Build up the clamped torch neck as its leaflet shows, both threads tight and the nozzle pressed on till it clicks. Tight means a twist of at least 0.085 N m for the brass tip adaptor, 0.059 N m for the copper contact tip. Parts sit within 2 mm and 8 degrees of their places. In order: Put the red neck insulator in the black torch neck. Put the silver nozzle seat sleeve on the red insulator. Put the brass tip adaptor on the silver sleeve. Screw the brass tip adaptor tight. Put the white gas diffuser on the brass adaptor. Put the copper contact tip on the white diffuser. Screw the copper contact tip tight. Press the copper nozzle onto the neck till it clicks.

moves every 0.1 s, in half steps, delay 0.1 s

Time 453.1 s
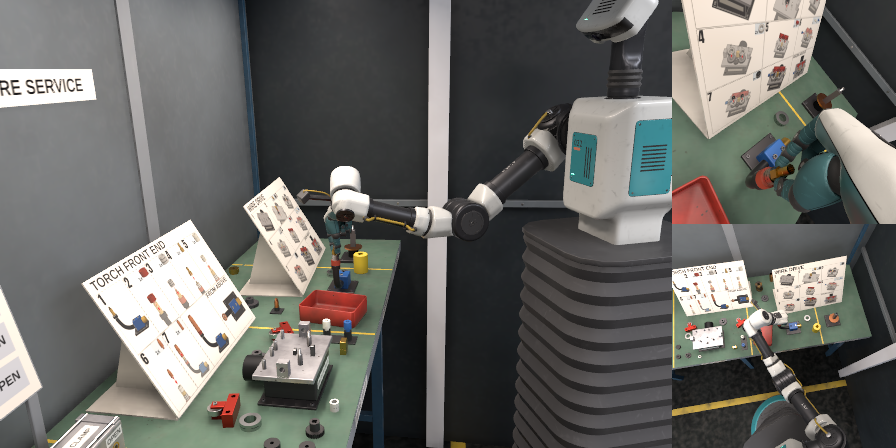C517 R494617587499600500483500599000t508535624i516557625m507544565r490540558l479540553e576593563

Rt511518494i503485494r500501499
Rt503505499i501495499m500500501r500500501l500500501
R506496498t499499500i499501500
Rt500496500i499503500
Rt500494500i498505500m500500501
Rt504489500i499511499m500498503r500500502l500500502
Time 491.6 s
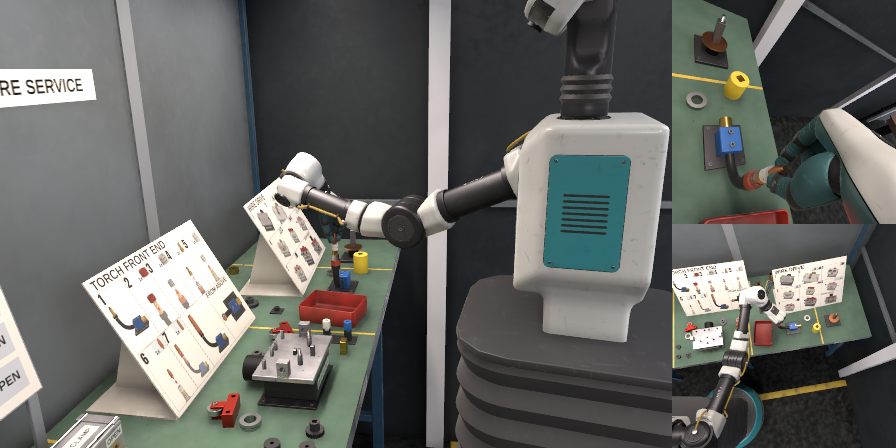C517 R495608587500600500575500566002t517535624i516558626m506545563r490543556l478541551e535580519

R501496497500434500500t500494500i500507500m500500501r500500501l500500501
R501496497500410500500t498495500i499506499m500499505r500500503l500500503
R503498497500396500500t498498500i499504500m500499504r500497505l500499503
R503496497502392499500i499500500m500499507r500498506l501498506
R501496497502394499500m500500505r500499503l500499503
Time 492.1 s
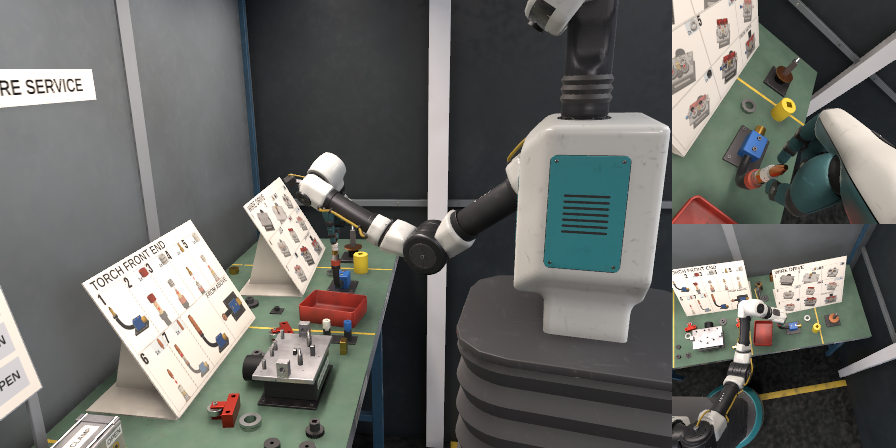C517 R495608587500600499515500599010t516529624i515565626m506544567r490541560l478541554e546595518

R501496497500394500500r500500502l500500503
R501496497498396501500m500501503r500500502l500500502
R501496497499394503500m500500502r500499503
R501496497499392503500m500500502r500500502
R501496497498392501500m500500502r500500502l501500501
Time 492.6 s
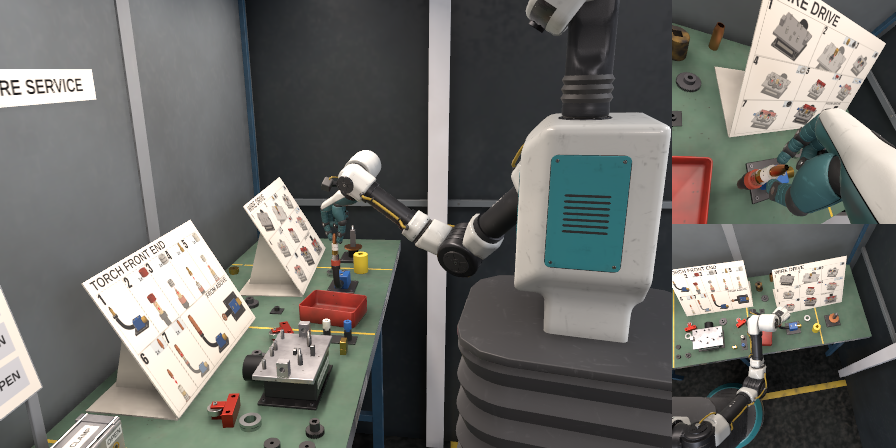C517 R495608587500600501430500571009t515529625i515564626m507544572r490540564l478540558e567601529

R501494497498394501500
R499496498498394501500
R499496498498394501500l500499501
R499496498498396501500
R501494497496406501500
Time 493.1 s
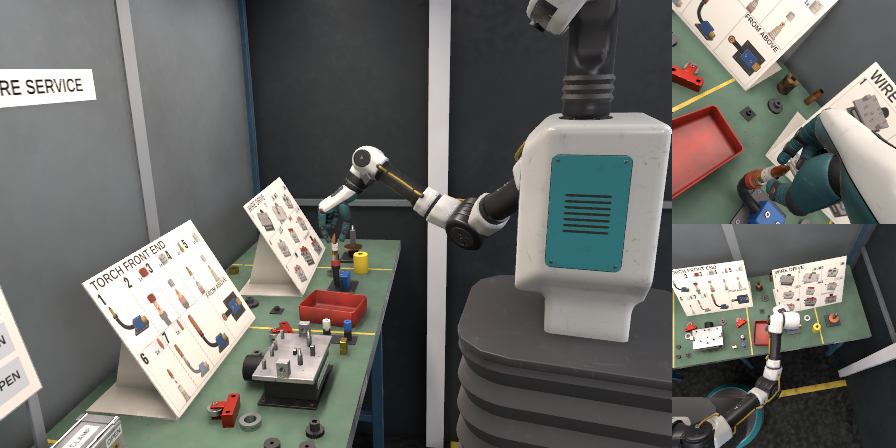C517 R495608586501600501401501485009t515529625i515564626m507544574r490540566l479539560e574590543

R501494497498412501500
R501494497500422500500
R501496497500432500500
R502494495500452500500
R503494492500476500500
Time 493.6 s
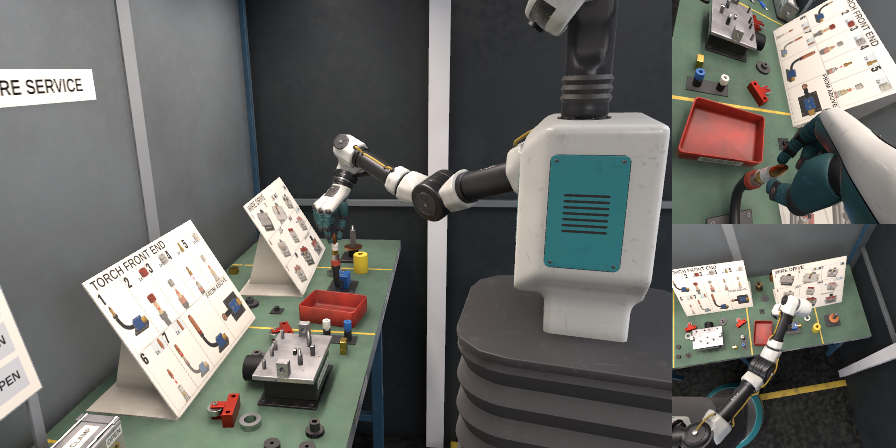C517 R494608587500600500434500425009t515529625i515564626m507544574r490540566l478539560e555573544

hold
hold
R503496497
hold
Rt500505500i501494500
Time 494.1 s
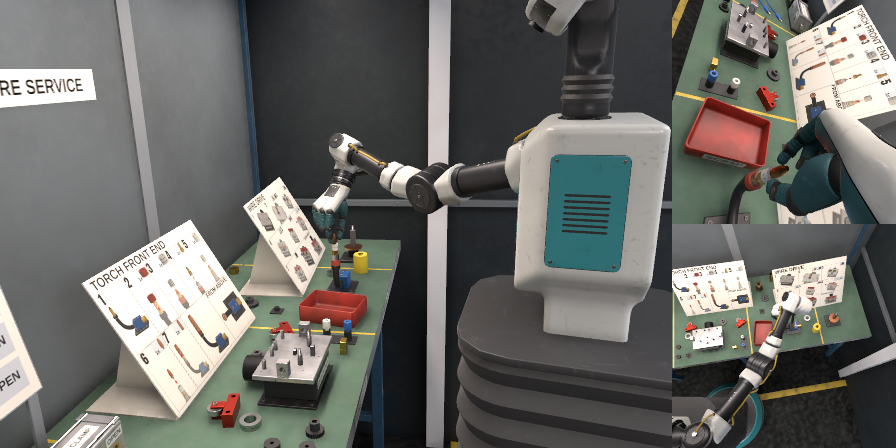C517 R495608587500600500438500421009t515529625i515564626m507544574r490540566l478539560e552568544

hold
Rt500505500i501493500
Rt500505500i501494500
R503496497500502500500t500502499i500497499
R503496497500506500500t500507498i501492497m500500499r500500499l500500499
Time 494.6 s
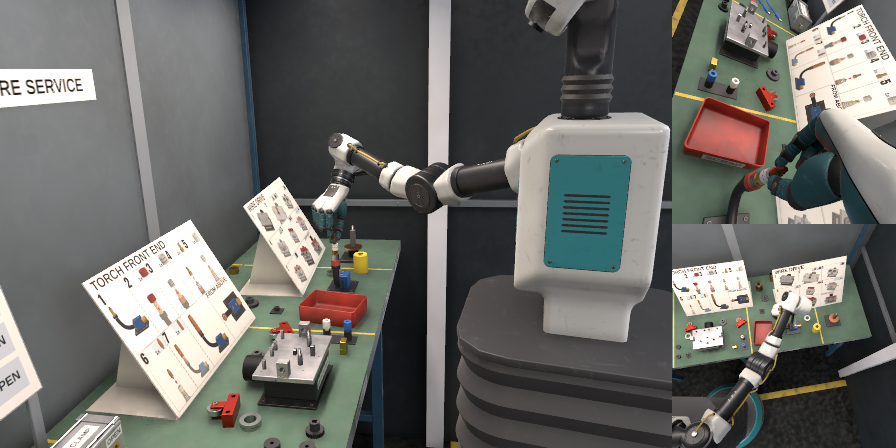C517 R494608587500600500438500422002t515534625i516558627m507544574r490540566l478539560e552568544

R503496497500514500500t501512496i502487495m500500497r500500497l501500497
R503496497503532501500t501514495i502485494
R503496497503552501500m500500497r500500497l501501497
R506496498500570500500t501514495i503485494m500500497r500500497l501501497
R503496497498584501500m500500497
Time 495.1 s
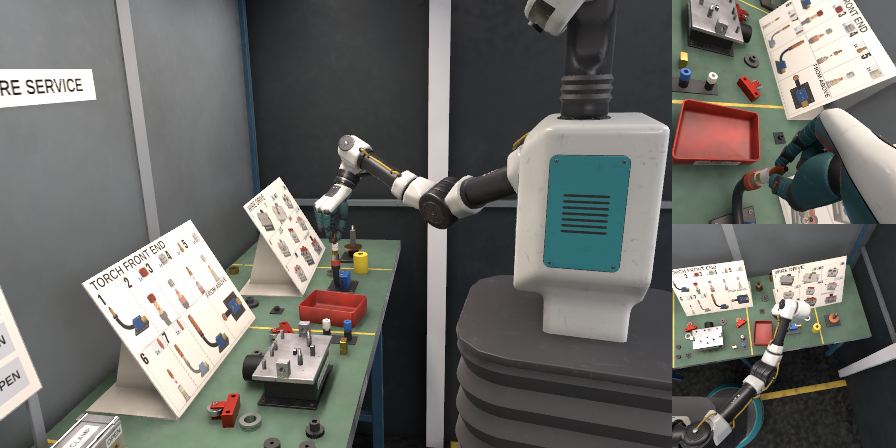C517 R494608587500600501419501442000t514535624i516557626m507544571r490540562l479539556e560577544

R503496497500596500500t503514496m500500497r500500497l500500498
R503496497501604502500m500500497r500501497l500500498
R503496497501608502500
R503496497500610500500t505513496m500500497r500501498l500501498
R500496496502614499500
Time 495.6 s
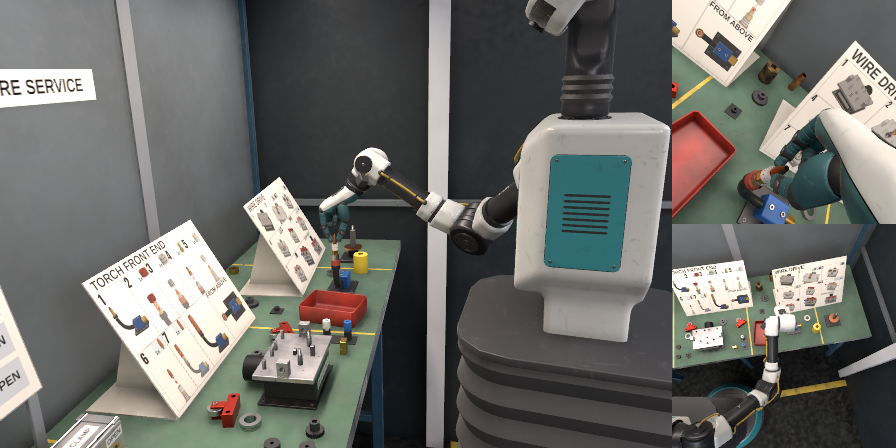C517 R495608587500600500403500524000t513537624i517558626m507544566r490541558l479540553e577593541

R500496496502614499500m500500497r500501498
R502496495502616499500
R503496497501614497500m500501498r499501499l500501499
R503496497501616497500
R502496495501616497500
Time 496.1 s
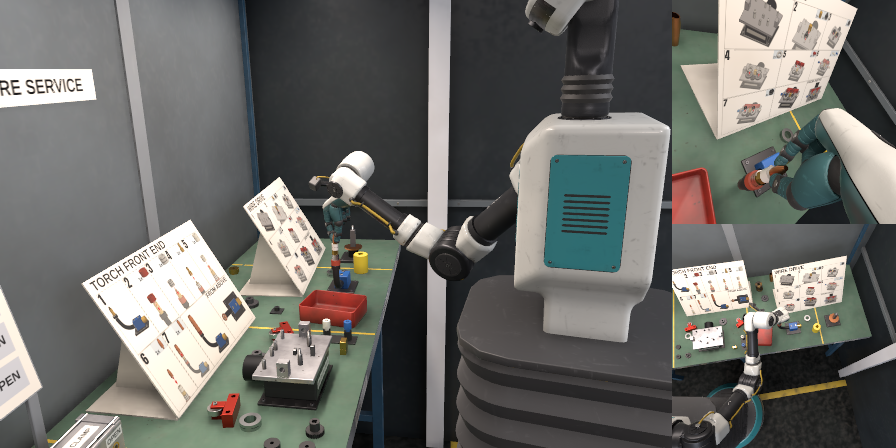C517 R495608587499600499468500595000t515536624i517557626m507545563r490542556l478541551e561602525

R502496495501614497500t504513495r500502499
R502496495501616497500
R502496495501610497500
R502494495501588497500
R502494495499564498500
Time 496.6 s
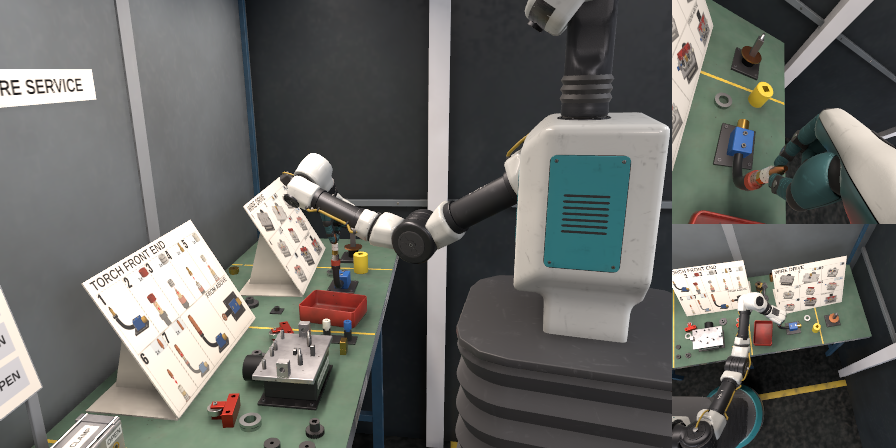C517 R495609587500600500561500579000t516536624i517557626m507545562r490543556l478542551e540589518

R503494497500536500500
Rt503510497i500489496
Rt503506499i500493498m500500501r500500501
Rr500499501l501500501
Rt502509498i501492498
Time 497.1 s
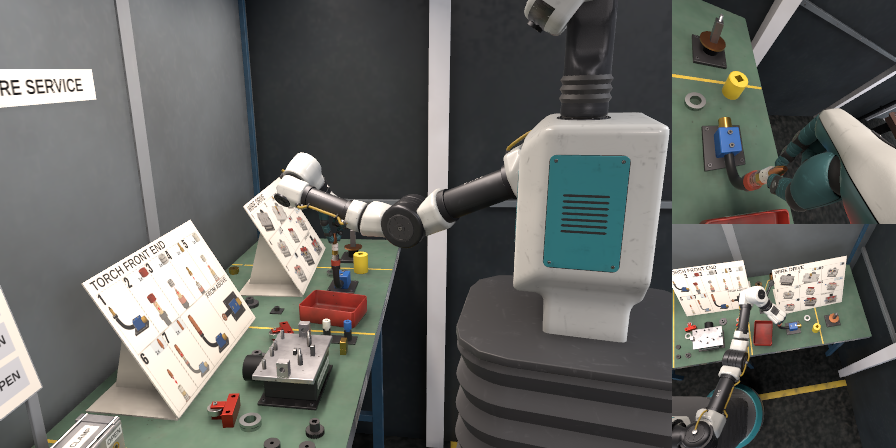C517 R495608587500600500577500564002t517535624i516557626m507545563r490543556l478542551e535580519

Rt501507498i501493498m500500501r500499501
Rm500499502
R499496498r500500501l500499501
hold
R501496497
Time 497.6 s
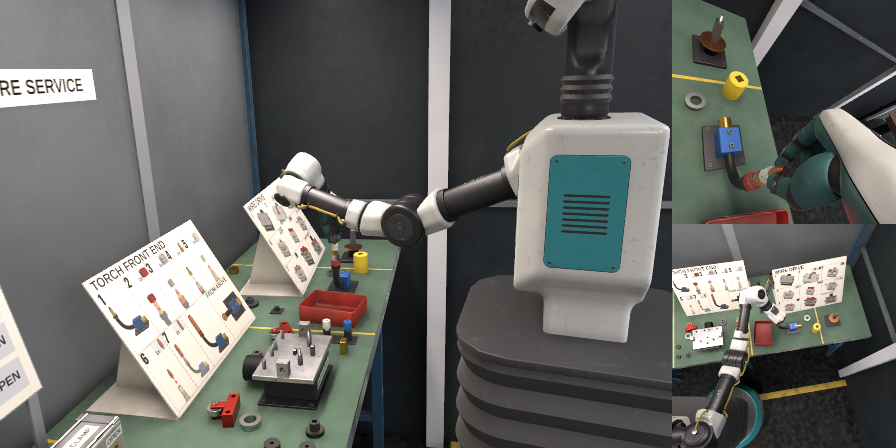C517 R495608587500600500577500564001t517535625i516557626m507544565r490542558l478541552e535580519

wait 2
Rt501505499i501495499
R501496497500496500500t500501500i500499500
R501496497500480500500t500499500i500501500
R501496497500460500500t500497500i499503500
R501498497500432500500t500495499i499506499
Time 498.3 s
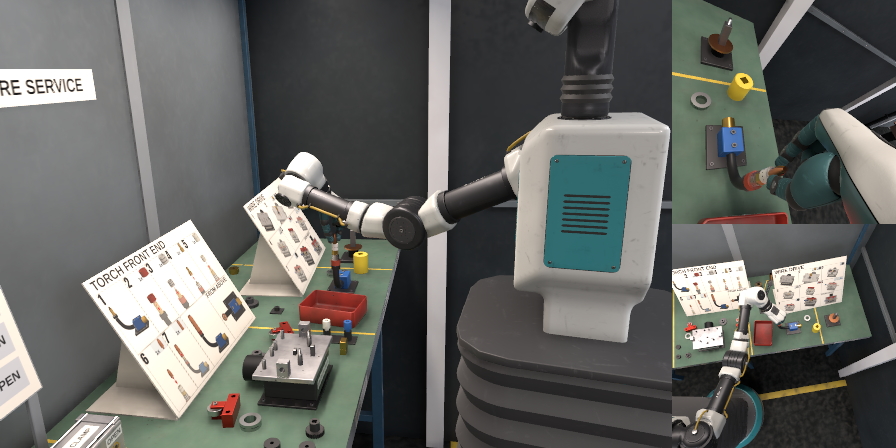C517 R495608587500600500570500571003t516533625i516559626m507544565r490542558l478541553e535581519

R501496497500410500500t499495500i499506499m500499503r500500502l501499502
R503496497500398500500t499498500m500498504l501498503
R503496497501396502500i500501500m499500507r500497504l501498503
R503498497501394502500r500498504l500498503
R501496497500394500500r500498504l500500502
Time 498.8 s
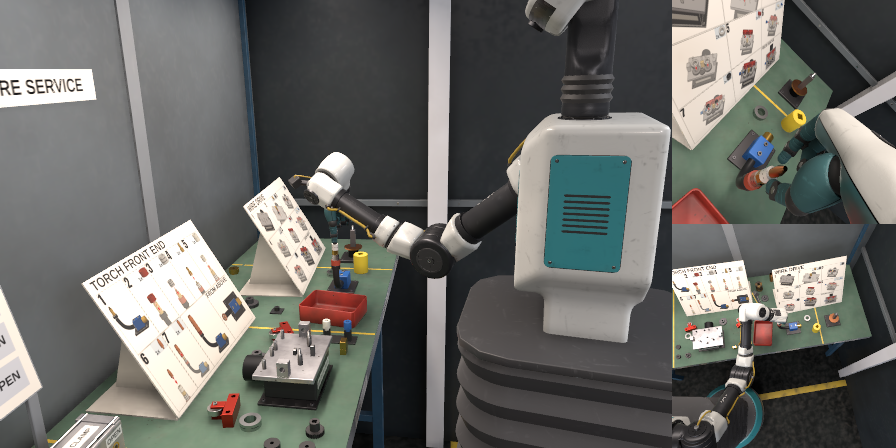C517 R495608587500600500497500600009t516529625i515565625m506543571r490541561l479539556e550598519

R499496498500394500500m500500502r500500502l500500502
R499496498500392500500m500500502r500500502
R501496497500392500500r500500502l500500501
R501494497498394501500l500501501
R501496497496394501500
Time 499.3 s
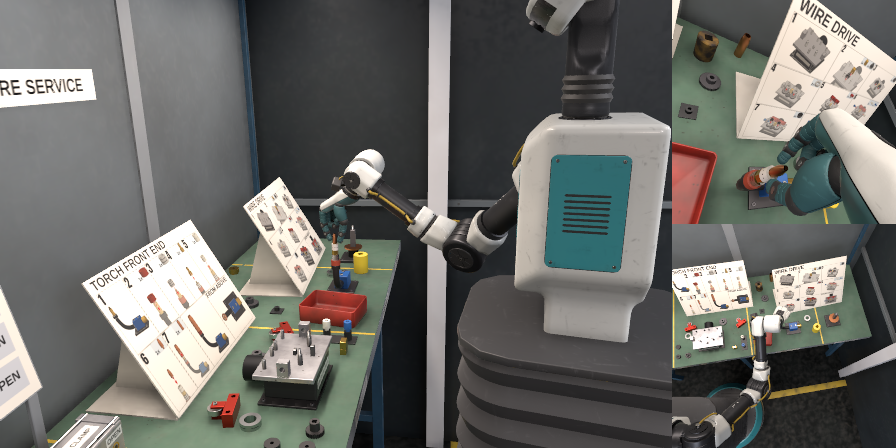C517 R495608587501600501417500556009t516530625i515564625m506543574r490540565l478538558e570600532

R501496497496396501500
R501496497498396501500
R501494497498396501500
R499494498496402501500
R499494498498414501500
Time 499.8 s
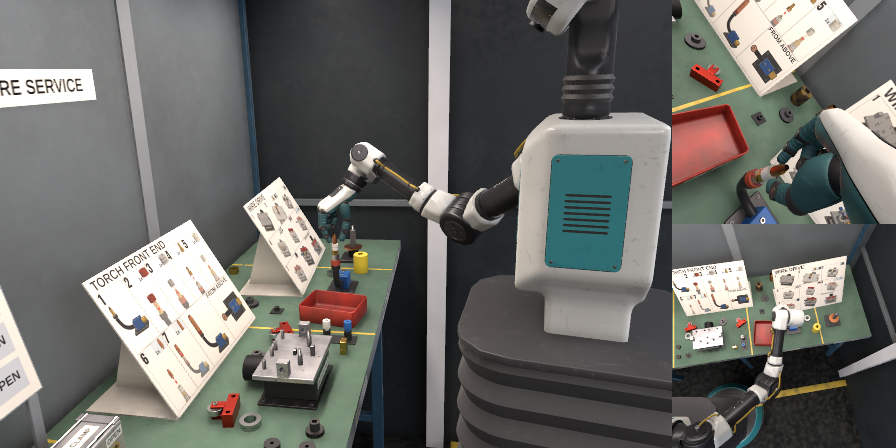C517 R495608587501600501405501468009t516530625i515564625m506543574r490540566l478539559e571587544

R501496497499424503500
R503496497501434502500
R502494495500452500500
R502494493502474499500
hold
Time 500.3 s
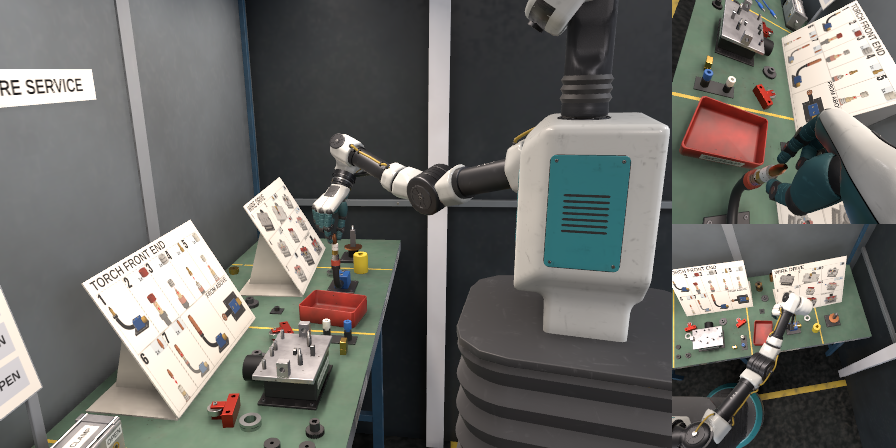C517 R494608587500600499437499422009t516530625i515564625m506543574r490540566l478539559e553569544

R505496496
hold
hold
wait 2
R503496492
hold
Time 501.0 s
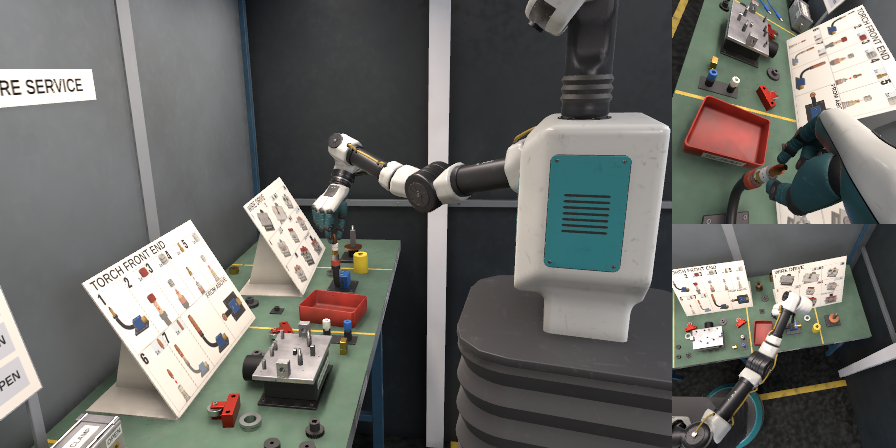C517 R494608587500600500438500421009t516530625i515564625m506543574r490540566l478539559e551567544

hold
hold
Rt499506500i500495500
hold
R502496495500502500500t500506500i501494500
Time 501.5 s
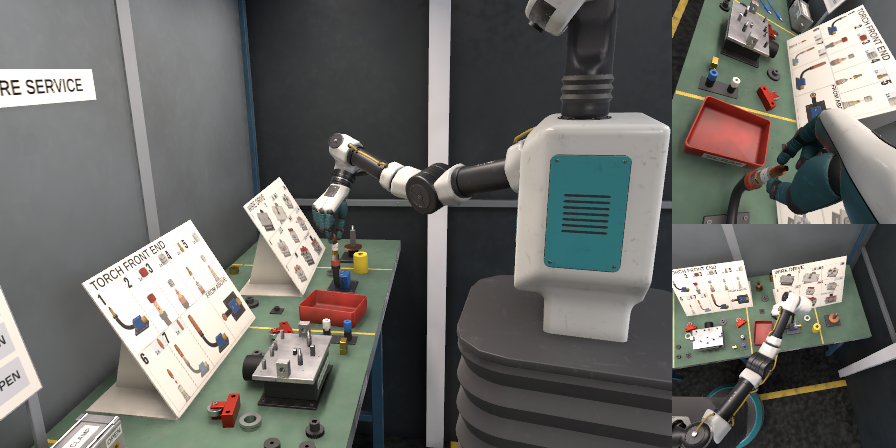C517 R494608587500600500438500421006t515532625i515562626m506543574r490540566l478539559e552568544

R502496495500504500500t500506500i501494500
R503496497500508500500t500501500i500496500
R503496497500514500500t501506498i501494498m500500499
R503498497500534500500t501512496i501489496m500500497r500501498l501500498
R503498497500554500500t502516494i503486494r500500497
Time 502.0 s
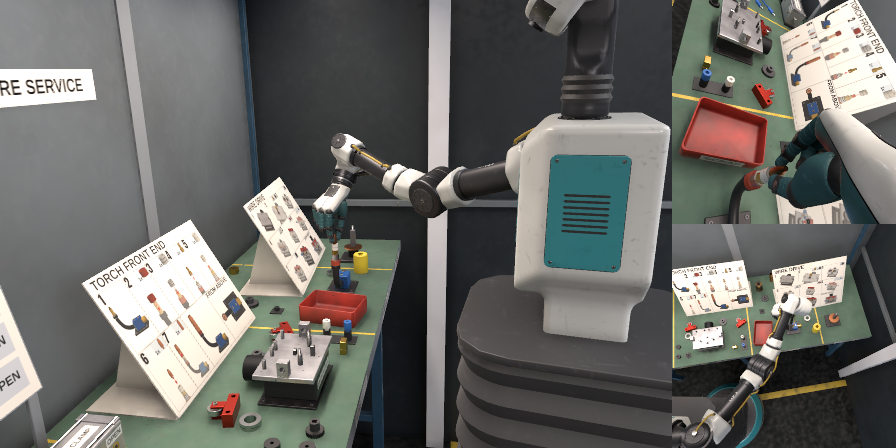C517 R494608587500600500432500426001t515535625i516558626m506544574r490540566l478539559e554571544

R503496497500572500500m500500497l501501497
R503496497500586500500t502516494i503485494m500500497r500500497
R502496495501596502500t502515495m500500497r500500497l500500498
R502496495501602502500m500500497r500500497l500500498
R500496496501606502500
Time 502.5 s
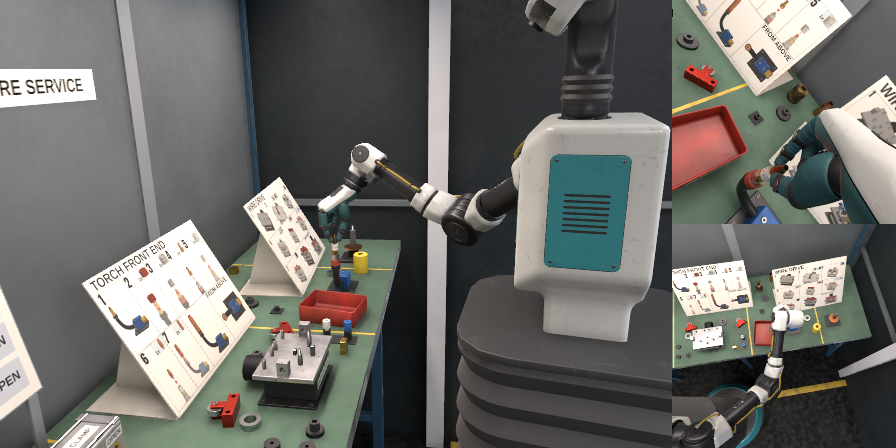C517 R495608587500600500401500489000t514537624i517558626m506544569r490540561l479540555e572588544

R500496496500610500500t504514495m500500497r500500497l500501498
R500496496500612500500
R501496497500614500500m500500497r500501498l500501498
R501496497502616499500
R501496497501614497500m500501498r499501499l500501498
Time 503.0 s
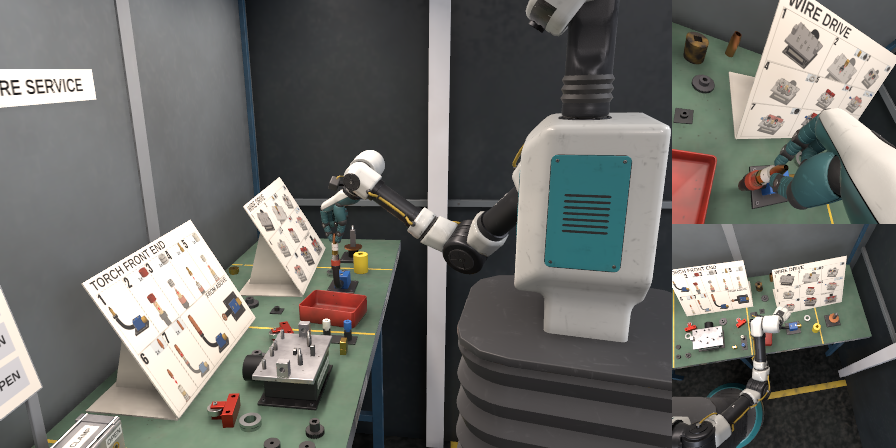C517 R495609587499600499435500576000t514537624i517558626m506544565r491540558l479541552e570600532

R500496496501616497500
R501496497501616497500
R501496497500616496500m500500499r500501499
R503496497499614496500
R503494497499608498500
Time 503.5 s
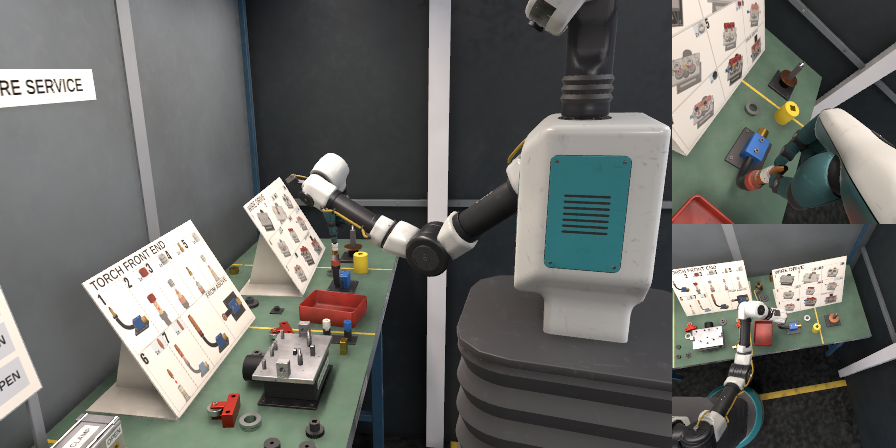C517 R495609587499600500530501595000t515536624i517557625m506545563r490541557l478542551e547596518

R503494497501588497500t504516495r500502499
R502494495501560497500
R502494495502532499500
R503494497
hold
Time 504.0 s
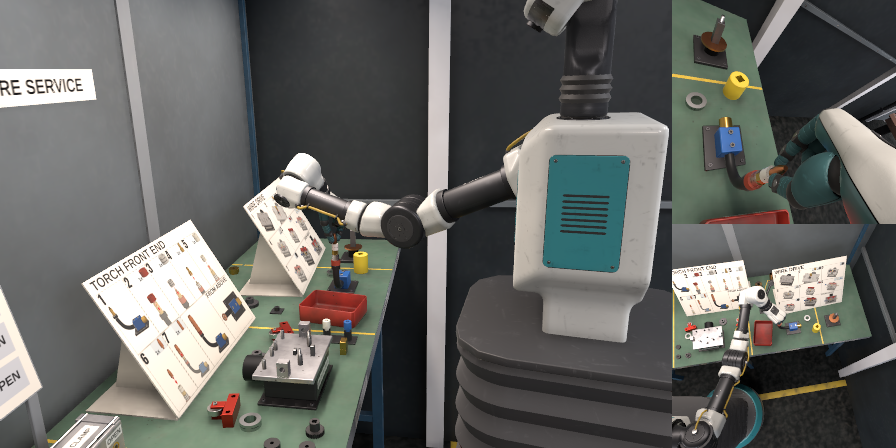C517 R495609587500600500577499564000t515536625i517557625m506545563r490543556l478542551e535580519

hold
Rt502511497i500491497
R501494497500496500500t500502499i500498499
R503496497500480500500t500498500i500502500
R503496497500462500500t500496500i501503500
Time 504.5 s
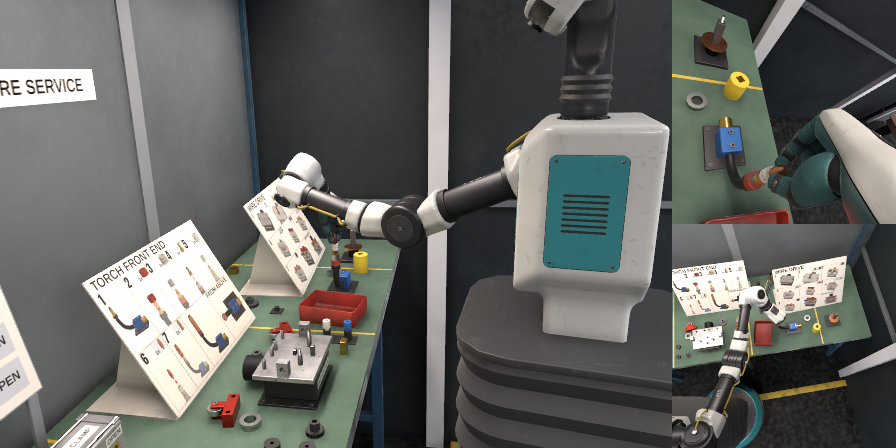C517 R495608587500600500575500566002t516535625i516558625m506545563r490543556l478542551e535580519

R503496497500434500500t500494500i500505500m500500501r500499501l500500501
R501496497500410500500i499505500m500499505r500498504l500498504
R500498496500396500500t500498500i499503500m500499504l500499503
R501496497500394500500i499501500m500499507r500498506l501498505
R501496497500392500500i499500500r500500504l500500503
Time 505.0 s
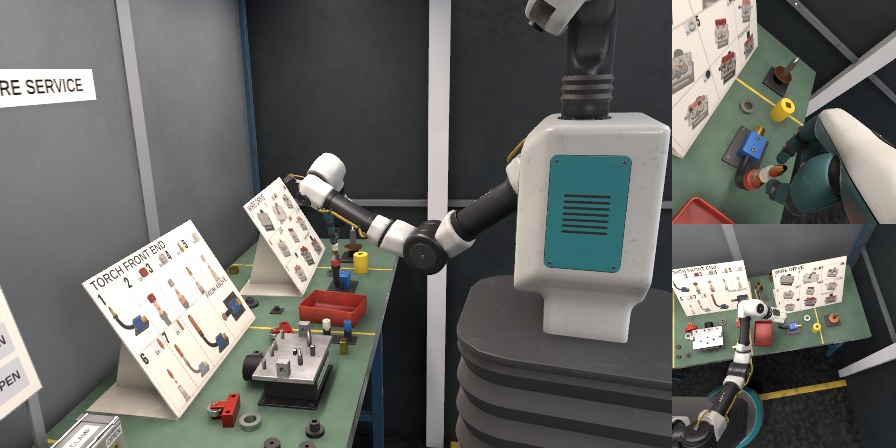C517 R495608587500600500515500599010t516529625i516564625m506544567r490541559l478540554e546595518

R501496497500394500500m500501504r500500503l500500503
R500498496498394501500t499500500m500500502r500500502l500500502
R500496496498394501500m500500502r500499503
R501496497498394501500m500500502r500500502l501500501
R501496497499394503500m500500502r500500502l501500501
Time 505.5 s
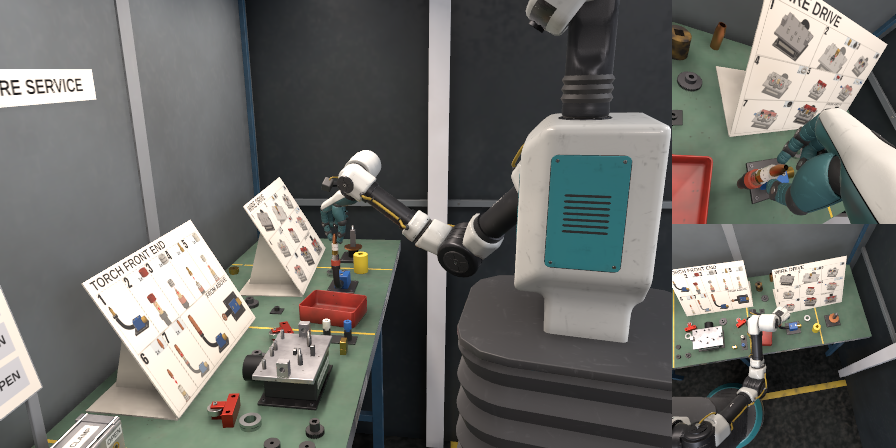C517 R495608587501600501429500571009t515529625i515564625m506543572r490540565l478540558e567601529

R501496497499394503500
R501496497498394501500m500500501
R499496498496396501500l500499501
R499494498496394501500
R499494498498404501500
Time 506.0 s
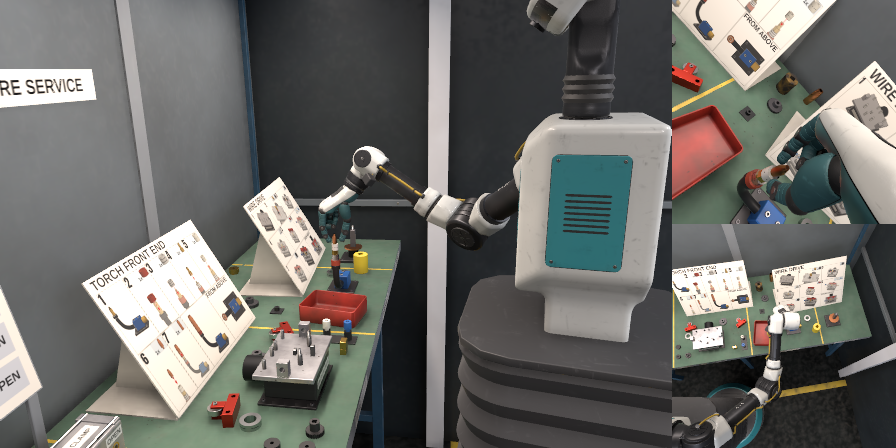C517 R495609587500600501401501485009t515529625i515564625m506543574r490540566l479539559e574590543

R501496497500412500500
R500496496500422500500
R502494495500434500500
R502494495500452500500
R504494494500476500500
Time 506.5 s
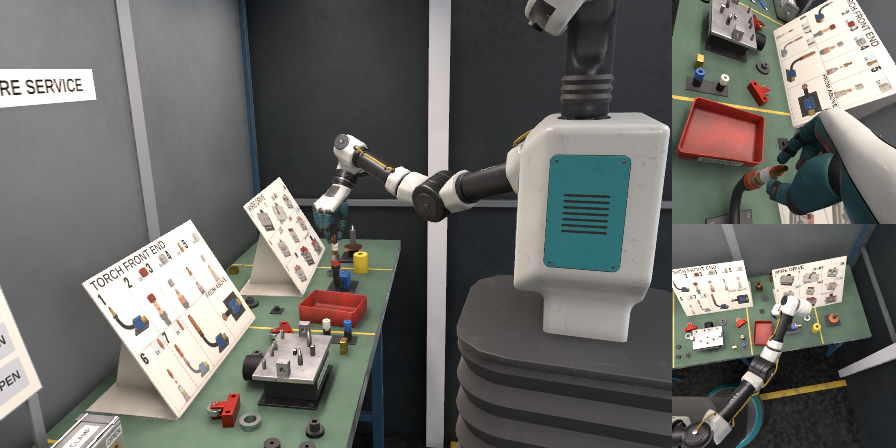C517 R494609587500600500434500425009t515529625i515564625m506543574r490540566l479539560e556573544

hold
R505496496
R503496497500500500500
hold
hold
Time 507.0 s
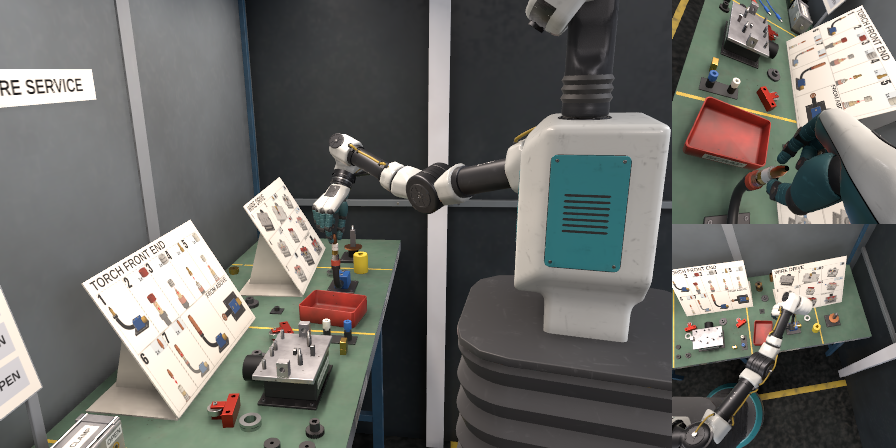C517 R495608587500600500438500421009t515529625i515564625m506543574r490540566l479539560e552568544

R500496496t500506500i500495500
R500496496
R502496495500502500500t500507500i500495500
R502496495t500506500i500494500
R502496495502508499500t500501499
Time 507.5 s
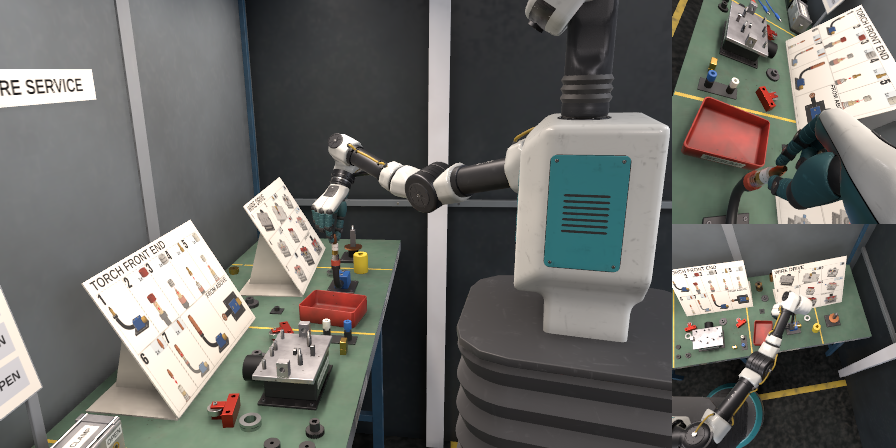C517 R494608587500600500438500422002t515534625i516559626m506543574r490540566l479539560e551568544

R502496495502516499500t501505498i501496498
R503498497500534500500t501511496i501492496m500500498r500500498l500501498
R503498497500554500500t502517495i502488495m500500497r500500497l501500497
R505496496501572502500t502517494i502487495l501500497
R502496495501586502500m500500497r500500497l501501497
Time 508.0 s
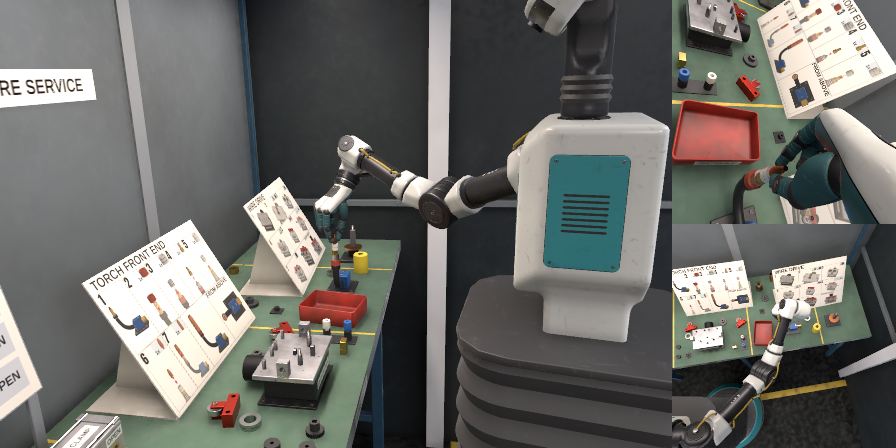C517 R494609587501600500418501443000t514536624i516558625m506544572r490540564l479539557e560577544

R502496495500596500500t503515495i502486495m500500497r500500497l501500498
R500496496500604500500m500500497l500500498
R500496496501608502500m500500497r500500497l500500498
R500496496501612502500
R500496496500614500500m500500497r500501497l500501498
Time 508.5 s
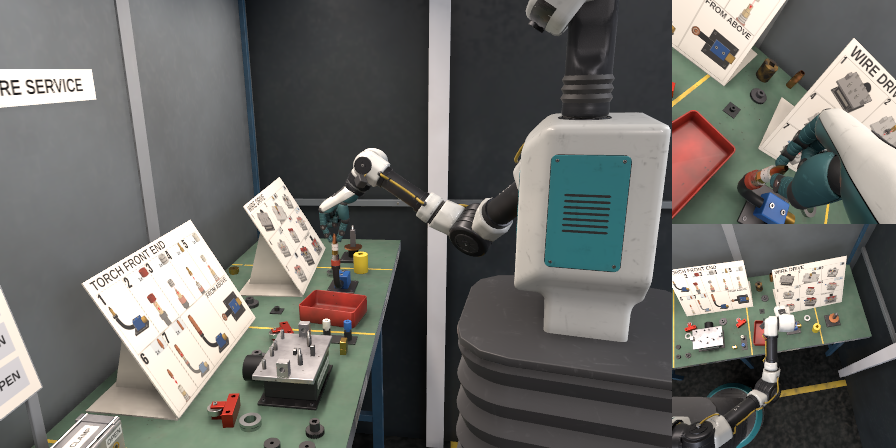C517 R495609587500600500404500526000t513537624i516558625m507544568r490540560l479540554e576593541

R500496496500614500500
R500496496502614499500t504514495m500500497l500501498
R501496497501616497500m500500497r499501498
R501496497501614497500
R501496497499614498500
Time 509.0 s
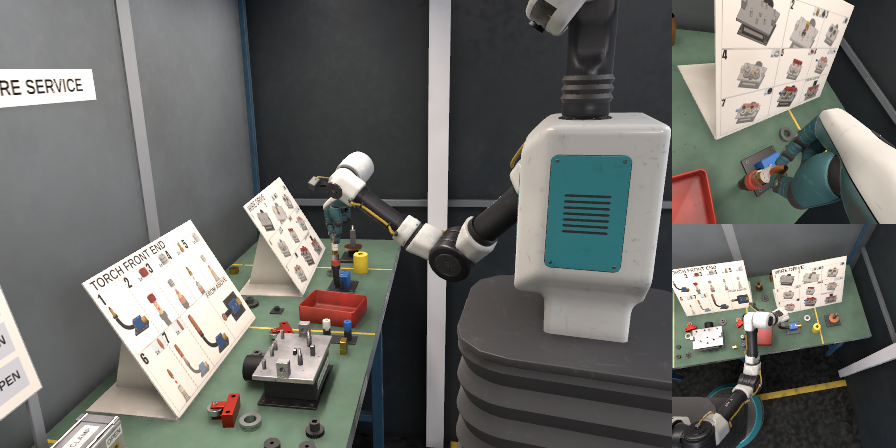C517 R495609587499600500471500596000t514537624i516558625m507544564r490541557l479541551e561602524

R500496496499614498500m500501499r500502499l500501500
R500496496499616496500
R500496496500608496500
R502494495500588496500
R502494495501562497500
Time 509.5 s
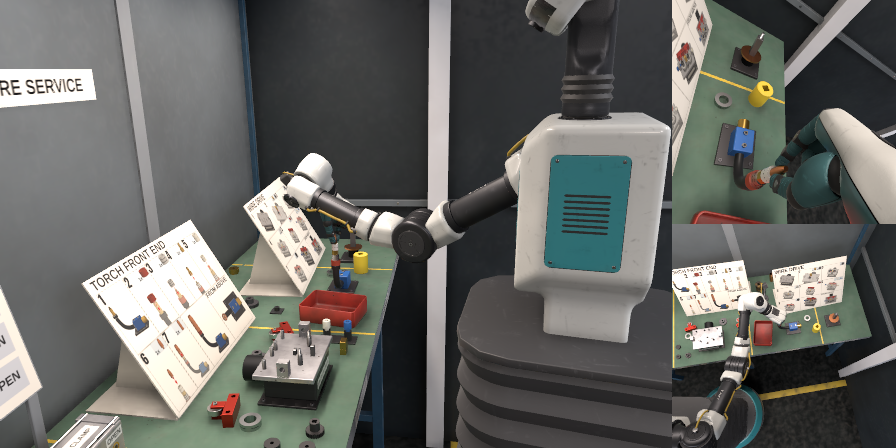C517 R494609587499600500562500578000t514536624i516557625m507545562r490543556l478542551e540588518

R503494497499532498500
hold
hold
Rt503514496i502488496
R503496497500496500500t501506498i501495498
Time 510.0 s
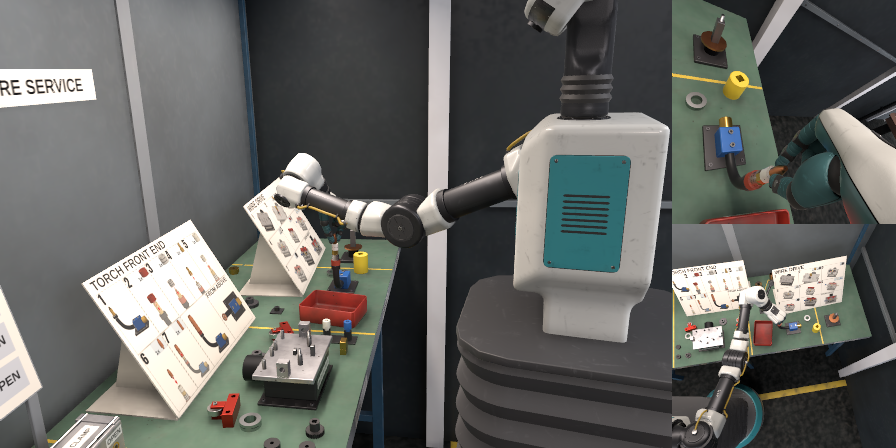C517 R495609587500600500576500564000t515536624i516557625m507545562r490543556l478542551e535580519

R503496497500482500500t500499500i500501500
R501496497500462500500t500497500i500503500
R501496497500432500500t500496500i499504500
R500496496500408500500t500495500i499505500m500500502r500499502l500499501
R502496495500396500500m500499507r500498506l501498505
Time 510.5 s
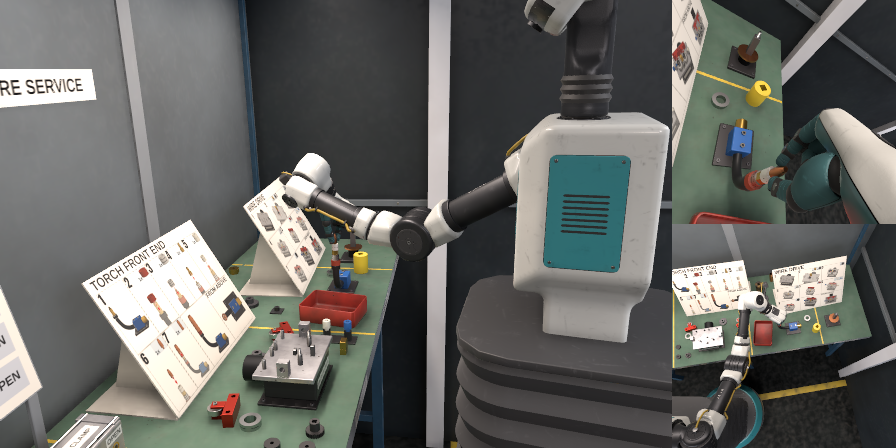C517 R495609587500600500550500587006t514532625i516561625m507545562r490543556l478542551e539587518

R503496497500394500500t501498500m500499505r500499504l500499504
R501496497500394500500m500497505r500497504l501498504
R501498497501394502500m499500505r500498504l501498503
R499496498501394502500m499500505
R501496497500394500500l500500502
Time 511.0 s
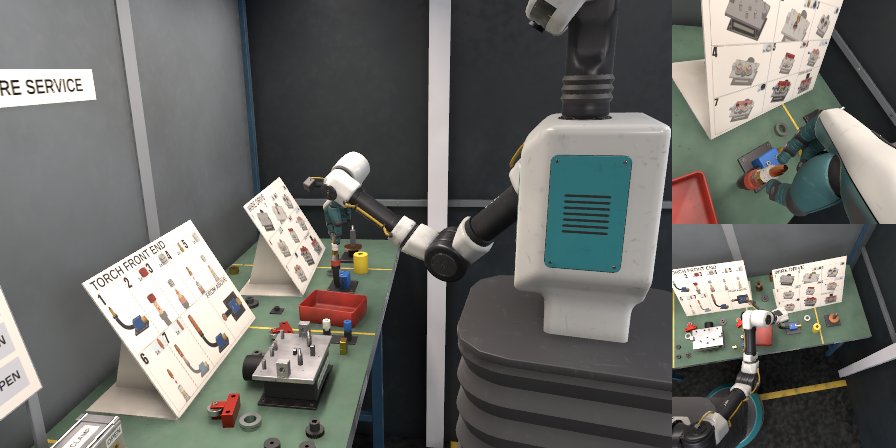C517 R495609587500600500460500592009t515529625i515564625m506543571r490539563l479538557e558601523

R500496496498394501500m500500502r500500502
R500496496498394501500m500501502
R501496497498394501500r500501501l500500501
R502496499498394501500r500501501
R500496500496394501500
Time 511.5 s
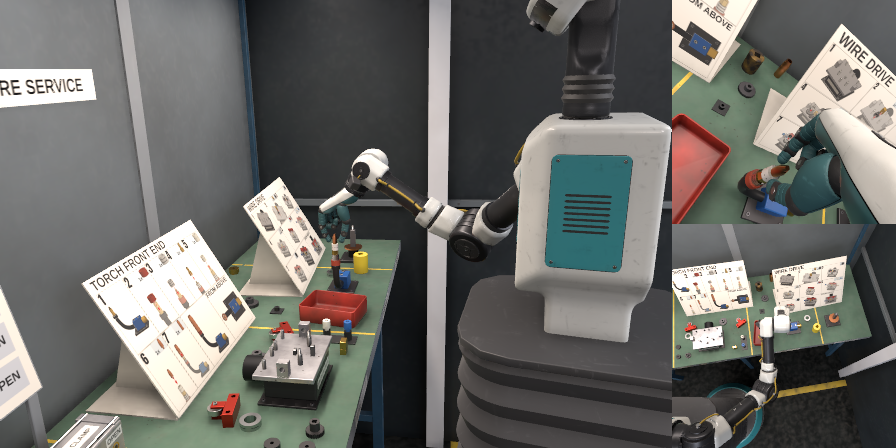C517 R495609586501600501403501522010t515529625i515564625m506544574r490540565l479539559e575596538

R499494498496394501500
R499494498498402501500
R499496498498412501500
R500496496498424501500
R502494495500434500500
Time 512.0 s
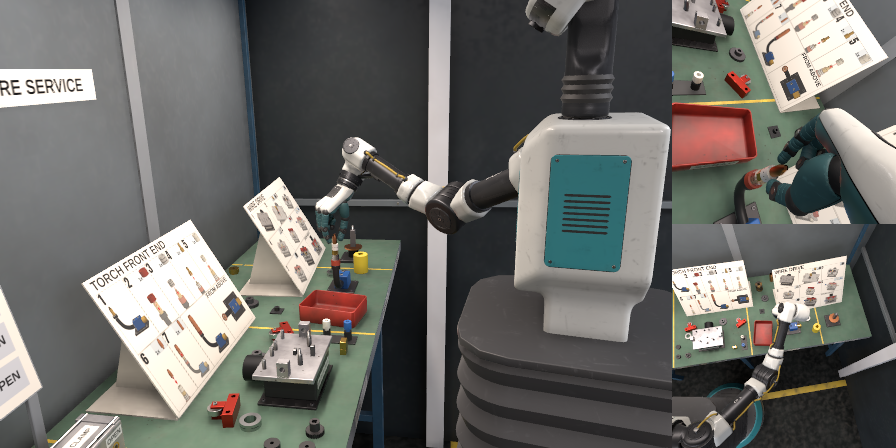C517 R494609587500600500419500441010t515529625i515564625m506544574r490540566l478539559e563580544

R504494494502452499500
R502494495500476500500
hold
hold
R504496494502500499500
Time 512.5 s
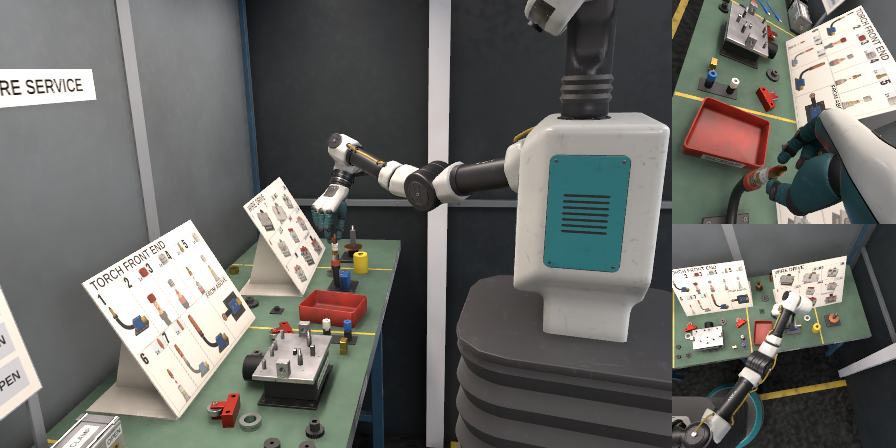C517 R494609587500600499438499421010t515529625i515564625m506544574r490540566l478539559e551567544

hold
hold
Rt500505500i501495500
Rt500506500
R502496495500502500500i501495500
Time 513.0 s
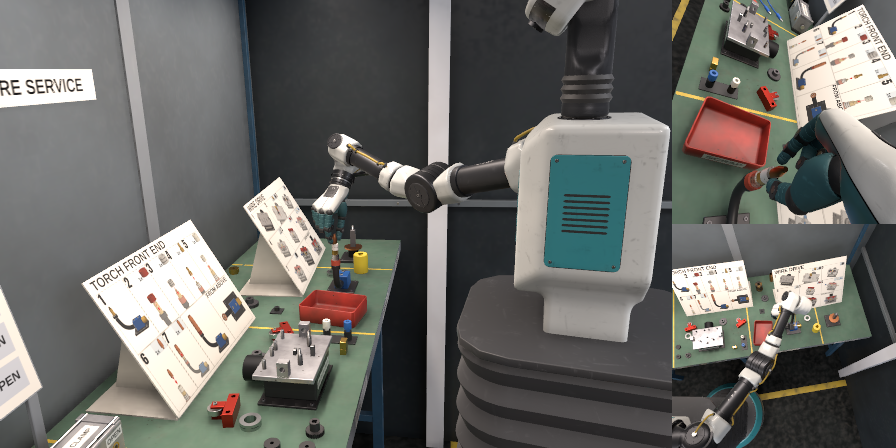C517 R494609587500600500438500421007t515531625i516562626m506544574r490540566l478539559e551568543

R504496494500504500500t499505500i500495500
R505496496501508502500t500501500i500495500
R503496497501514502500t500502499i500498500
R503498497500534500500t501507498i501494498m500500499r500500499
R503498497500554500500t501513496i502489496m500500497r500500497l501501498
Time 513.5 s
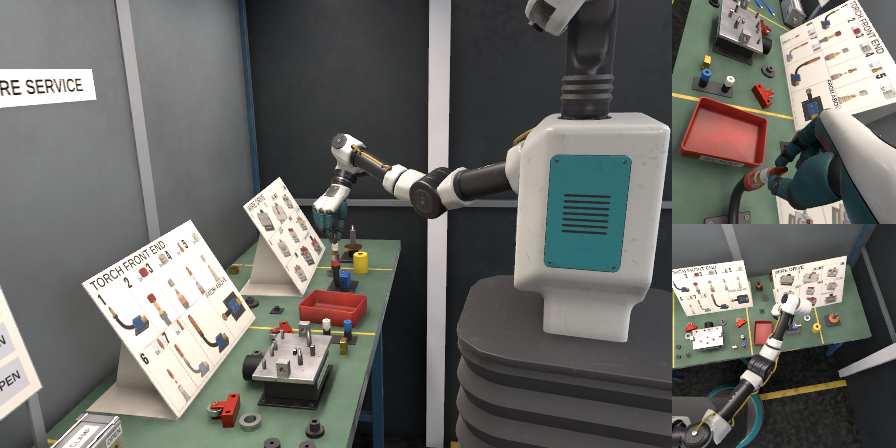C517 R494608587500600500432500427002t515534625i516558626m506544574r490540566l478539559e554571544

R503496497500572500500t502516494i503486494
R503496497500586500500t502515495i502486494m500500497r500500497l501501497
R502496495500596500500t503515495i502485494m500500497r500500497
R502496495501604502500m500500497r500500497l500500498
R500496496501608502500m500500497r500500497l500500498
